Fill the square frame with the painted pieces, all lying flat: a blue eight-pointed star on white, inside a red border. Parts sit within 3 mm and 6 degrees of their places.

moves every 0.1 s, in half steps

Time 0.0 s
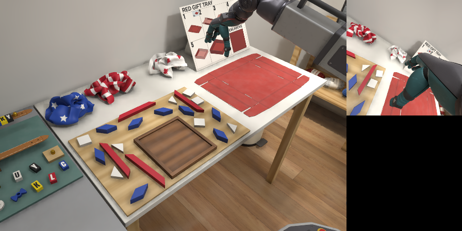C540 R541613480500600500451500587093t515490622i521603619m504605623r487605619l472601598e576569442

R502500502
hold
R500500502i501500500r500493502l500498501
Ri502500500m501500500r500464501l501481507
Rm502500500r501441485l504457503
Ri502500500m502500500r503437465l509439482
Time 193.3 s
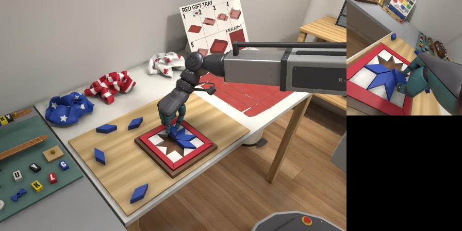C540 R503662423501600490423495437007t515527622i516565623m507532573r492529566l483531558e543608437

R500506502
R502506502502500500500
R502504502508500501500
R502502502513498505500
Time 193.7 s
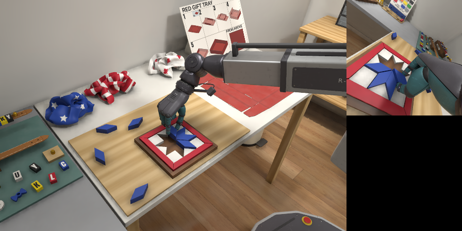C540 R504664423501600492423496437007t515527622i516565623m507532573r492529566l483531558e543608436

R502502504511498505500
R503504506508498503500
hold
R500504504t501506499i500495499
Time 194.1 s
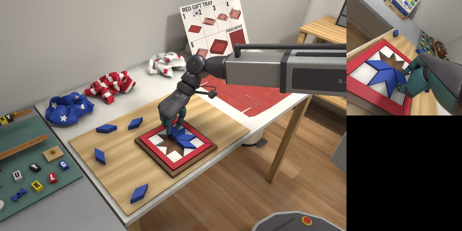C540 R504664423499600498424498435007t515527622i516565623m507532573r492529566l483531558e544608434

Rt500502500i500498500r500500499
Rt500499500i500501500r500499500l500499500
Rr499500500l500500499
Rt500499500i500501500r500500499l500501500
Rt500499500i500501500r500501500l500501500
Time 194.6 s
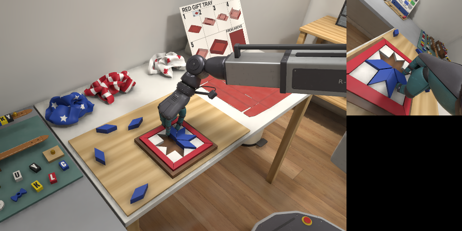C540 R504665424499600498424498435009t515526622i515567623m507532573r492529566l482531558e544608434

Rt500497500i500503500
Rt500494500i500508500m500501503r500500503l500500504
Rt500496500i500507500m500502507r500500505l500500505
Rt500498500i500504500m500501506r500499506l500500508
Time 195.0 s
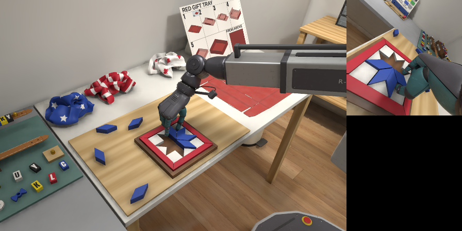C540 R504665424499600498424498435015t515522622i515572623m507533574r492529568l482531560e544608434

Rm500501503r500500505l500500505
Rm500501503
Rm500501503r500501503l500501502
Rm500501503l500501502
Rm500501503r499502504l500501505
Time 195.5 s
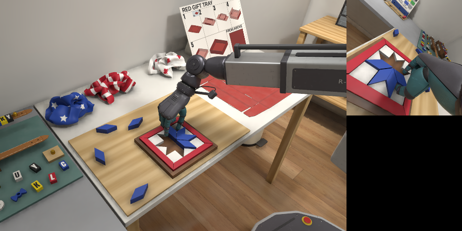C540 R504665424499600498424498435019t515521622i515574623m507535582r492529575l482532567e544608434

Rm500501503r499502503
Rm500501503r499501501l500501502
R500496502m500501503r500501500l500500501
R500486502
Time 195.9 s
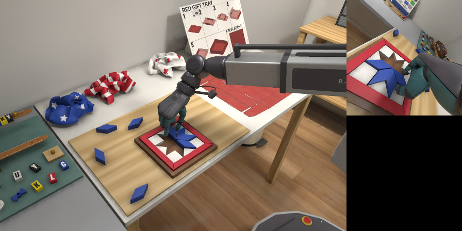C540 R504664424499600498424498435019t515521622i515574623m507536585r491531578l482532570e544608434

R500476502m500501502
R490478497500502500500
R473486489500506500500
R447486475500512500500
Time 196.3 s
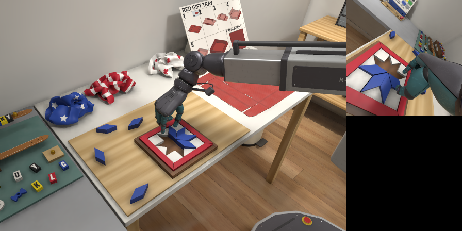C540 R500660422499600498422498438019t515521622i516574623m507537587r491532578l482532570e542605433

R424480464500516500500
R409480457500520500500
R405484456500522502500
R403492454498522502500
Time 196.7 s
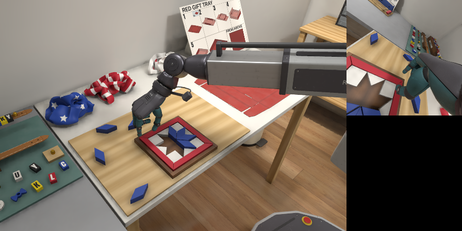C540 R483657414500600499414499448019t515521622i516574623m507537587r491532578l482532570e528602424

R402500452498522502500
R400508452500522502500
R400514452500522504500
R401522454500524504500
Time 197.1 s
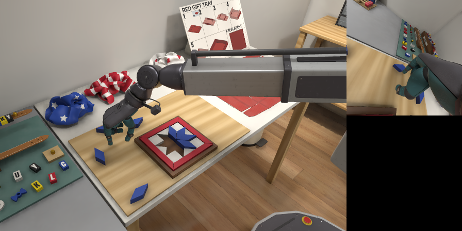C540 R459659402499600499407498465019t515521622i516574623m507537587r491532578l482532570e511604412

R407526456500522502500
R434520469500516502500
R466512485
R490504497
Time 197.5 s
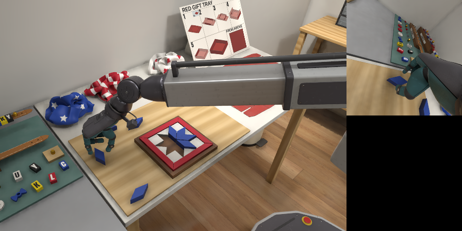C540 R447663396498600499404498473019t515521622i516574623m507537587r491532578l482532570e498608404

R498500500500502502500
hold
hold
hold
R500504504
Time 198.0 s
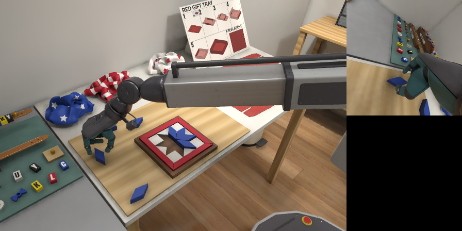C540 R447663396498600499403498474019t515521622i516574623m507537587r491532578l482532570e498608403

R501508506
R500512504
R500512502
R500512502
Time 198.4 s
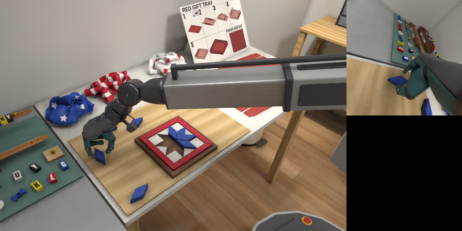C540 R447665396498600499403498474019t515521622i516574623m507537587r491532578l482532570e498610403

R502512504
R502510504
R500508502
hold
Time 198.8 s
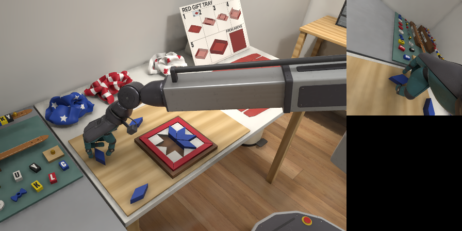C540 R447668396498600499403498474019t515521622i516574623m507537587r491532578l482532570e498612404

hold
Rt500502500i500497500
Rt500505500i500494500
Ri500494500
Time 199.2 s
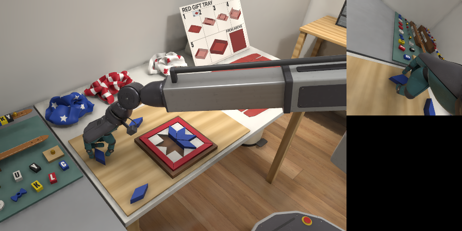C540 R447668396498600499403498474015t515524622i515570623m507537587r491532578l482532570e498612403

Rt500505500i500493499
Rt500504500i500494499
Rt500504500
Rt500503499i500498500
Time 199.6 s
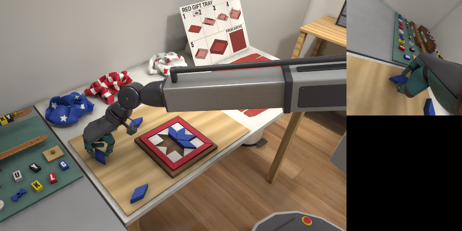C540 R447668396498600499403498474010t515526622i515566623m507537587r491532578l482532570e498612403

Rt501508497i501494499m500498496r500499496l501500497
Rt501507498l502499496
Rt500507498i501492499m500498496r500499496
Rm500498496r500499496l502500496
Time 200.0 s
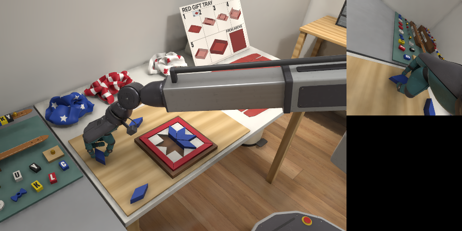C540 R447668396498600499403498474008t515527622i515566623m507535583r492531575l483531567e498612403

Rm500498496r500499496l501500496
Rm500499496r500499496
Rm500499496r500499496l501499496
R502494502m500499496r500499496l501500497
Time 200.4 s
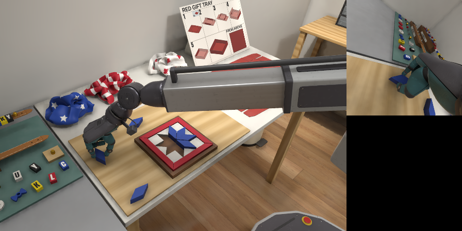C540 R447668396498600499403498474008t515527622i515565623m507533578r492530571l483531562e498612403

R502486502m500499496r500499496
R500480502
R502478502m500500497r500500497l500500499
R515480505500502498500
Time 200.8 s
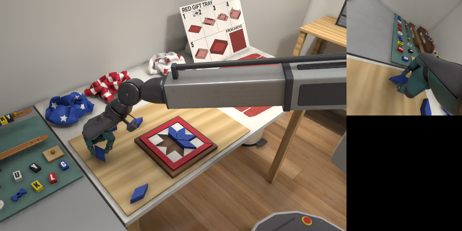C540 R447665396498600499403498474007t515527622i515565623m507532575r492529568l483531559e498609403

R531482507498506498500
R560478512498510498500
R584470515498512498500m500500499r500501498
R600468518498514498500
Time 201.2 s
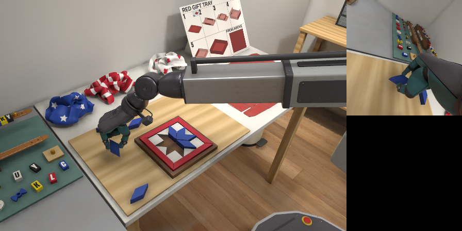C540 R461659399499600498402498482007t515527622i515565623m507533573r492529566l483531558e510605404

R606472517496514498500
R609482519496516496500
R609488519498516496500
R609496519498516496500
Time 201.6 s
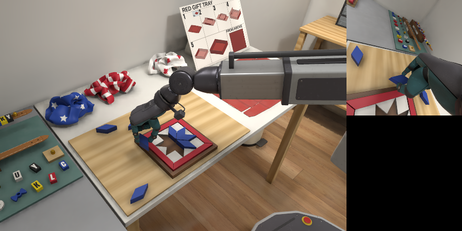C540 R484655402499600496400499493007t515527622i515565623m507533573r492530566l483531558e533600404

R609504519496516496500
R611512521496516496500
R607514519498516496500
R574512512498510498500
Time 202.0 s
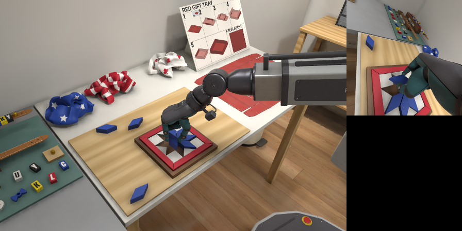C540 R506657405500600494400500505007t515527622i515565623m507533573r492530566l483531558e555601405

R537506508498504498500
R513504505
R504502504
hold
hold
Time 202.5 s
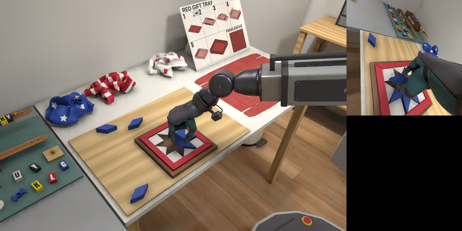C540 R509658406501600493400501506007t515527622i515565623m507533573r492530566l483531558e560601405

hold
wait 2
R498506502502502500500
R498512500502504500500
R498512500
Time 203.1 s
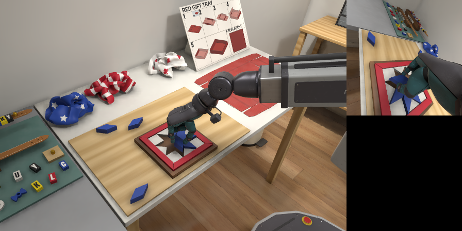C540 R509660405501600494400501507007t515527622i515565623m507533573r492530566l483531558e559602404

R500510500502500500500
R500508502
R502508502502500502500
R504506502506502503500
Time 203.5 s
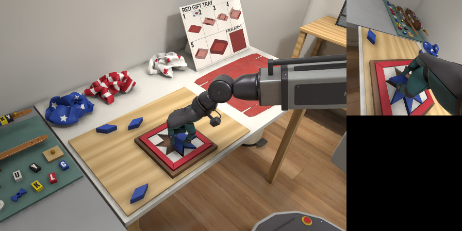C540 R509661406500600496400500507007t515527622i515565623m507533573r492530566l483531558e559604404

R506504501513500505500
R506502499517500506500
R504502498519500506500
R502504498513500505500
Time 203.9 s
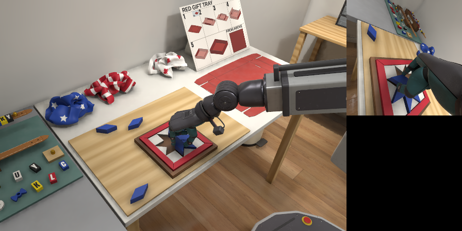C540 R509662405496600506400496507007t515527622i515565623m507533573r492530566l483531558e562605399

R500504500
R500506502
R502506504
R502504504494500497500
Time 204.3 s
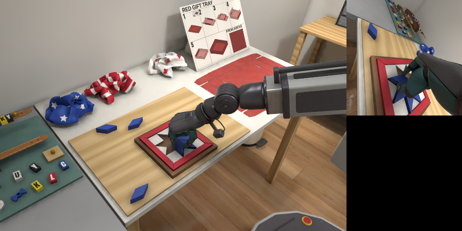C540 R509663405496600508400495507007t515527622i515565623m507533573r492530566l483531558e563606398

R502504504487502495500
R502504502487502495500
R504502500492502497500
R504502500496502498500
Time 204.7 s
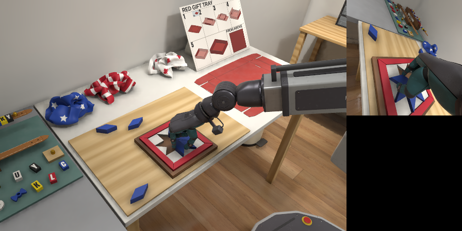C540 R510664405499600501400499509007t515527622i515565623m507533573r492530566l483531558e562606400

R502504500t501506499i500496499
Rt500502500i500498500
Rt500499500i500499500r500500501
Ri500500501r500500501
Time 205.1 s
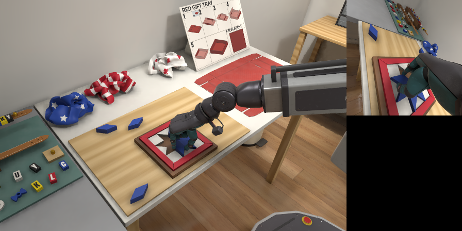C540 R510665404499600501400499509009t515526622i515567623m507533573r492530566l483531558e562607400

Rt500499500r500500499
Rt500499500i500501500r500500499
Rt500497500i500503500
Rt500495500i500508500m500501503r500500503l500500502
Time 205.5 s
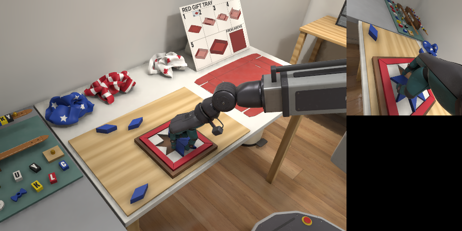C540 R510665404499600501400499509012t515524622i515568623m507533573r492530566l483531559e562607400

Rt500496500i500506500m500502506r499501507
Rt501499500m500502507r499501507l500501508
Rm500502506r499501508
Rm499501507l499501507
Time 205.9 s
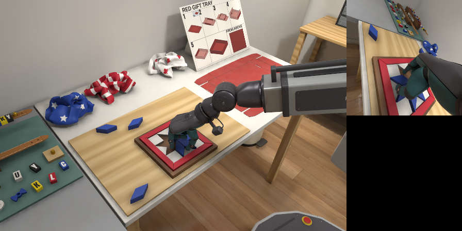C540 R510665404499600501400499509018t515521622i515573623m507535579r492530574l483531565e562607400

Rt500501500r500501503l500500502
Rm499501505r500501502l500501504
Rm500501503
hold
hold
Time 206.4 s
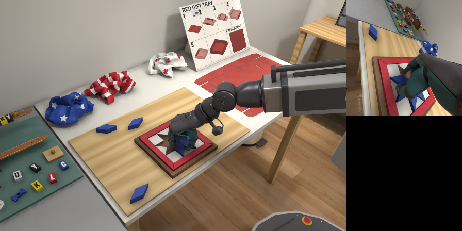C540 R510665404499600501400499509018t515522622i515573623m506536586r491532579l482532570e562607400

R500488504
R500476500498502500500t500498500i500501500l500500501
R491474487498510500500
R479480470500522500500
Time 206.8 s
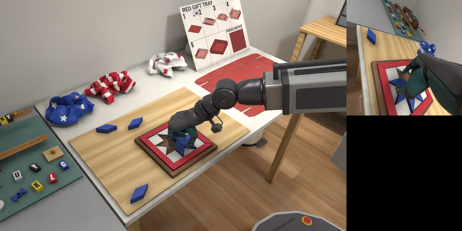C540 R509661403499600500401499512019t515521622i515574623m506536586r491532579l482532570e561604398

R460482442500540500500
R441478418500556500500
R427484399500568500500
R420496392500574502500
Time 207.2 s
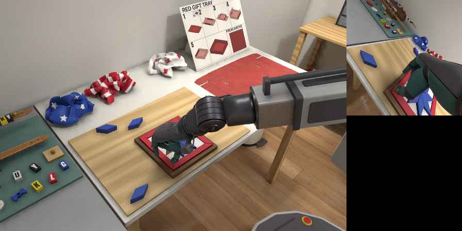C540 R496658384500600500416500554020t515520622i515574623m506536586r491532579l482532570e549601377

R418516388500578502500
R420530390500576502500
R443528419500556500500
R472514459500528500500
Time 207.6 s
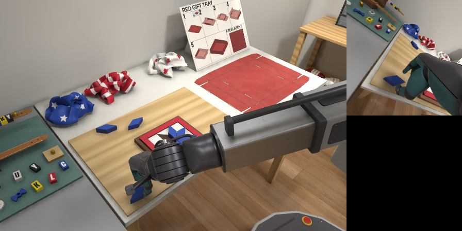C540 R482663364499600502449498586020t515520622i515574623m506536586r491532579l482532570e525606348

R491504489500510500500
R498500498
hold
hold
hold
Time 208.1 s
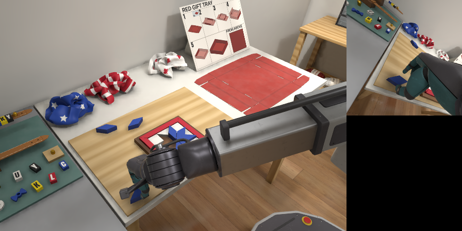C540 R481663363499600502450498587020t515520622i515574623m506536586r491532579l482532570e522607346

R500506504
R498512504498500500500
R498514504
R500512502
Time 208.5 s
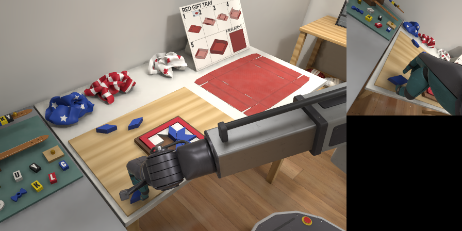C540 R481666363500600501450499587020t515520622i515574623m506536586r491532579l482532570e522609346

R500512502
R500512502
R500510502
R502506502
